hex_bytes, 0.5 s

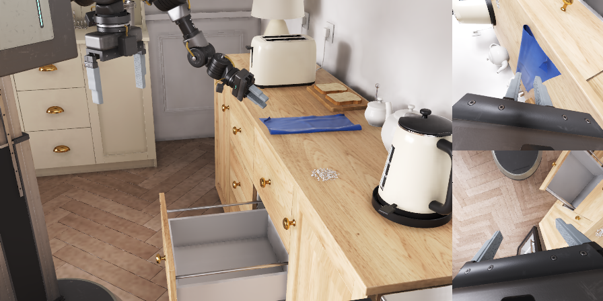R -219 299 923, 0 100 0, 56 0 83, 110. L 126 535 1514, 73 45 -51, -11 82 56, 27. Camera 1462, 0 43 90, 100 0 0

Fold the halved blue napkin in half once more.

8008008008008008000007DE7AD8C26FF9A0BC8DB5
